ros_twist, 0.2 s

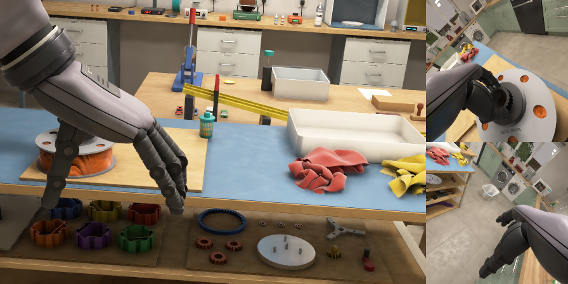R 487 -386 321, 0 0 -100, 100 0 0, 96, tips 15 -12 123, 26 105 124, 5 106 125, -16 106 122, -40 102 103. L 443 439 108, -1 1 -100, -89 46 1, 47, tips 16 -14 125, 23 -77 125, 5 -76 125, -12 -43 55, -28 -40 51. Base. Camera 462 -866 557, 24 91 -35, 97 -23 6

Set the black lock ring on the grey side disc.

right_twist: {linear: {x: 0.000, y: 0.000, z: 0.000}, angular: {x: 0.00, y: 0.00, z: 0.00}}
right_gripper: {position: 0.096}
right_thumb: {thumb_x: 0.000, thumb_y: 0.000, thumb_z: 0.000}
right_index: {index_x: 0.000, index_y: 0.000, index_z: 0.000}
right_middle: {middle_x: 0.000, middle_y: 0.000, middle_z: 0.000}
right_ring: {ring_x: 0.000, ring_y: 0.000, ring_z: 0.000}
right_little: {little_x: 0.000, little_y: 0.000, little_z: 0.000}
left_twist: {linear: {x: 0.003, y: 0.001, z: 0.003}, angular: {x: -0.01, y: 0.00, z: -2.04}}
left_gripper: {position: 0.032}
left_thumb: {thumb_x: 0.000, thumb_y: 0.000, thumb_z: 0.000}
left_index: {index_x: 0.000, index_y: 0.000, index_z: 0.000}
left_middle: {middle_x: 0.000, middle_y: 0.000, middle_z: 0.000}
left_ring: {ring_x: 0.000, ring_y: 0.000, ring_z: 0.000}
left_little: {little_x: 0.000, little_y: 0.000, little_z: 0.000}
cmd_vel: {linear: {x: 0.000, y: 0.000}, angular: {z: 0.00}}
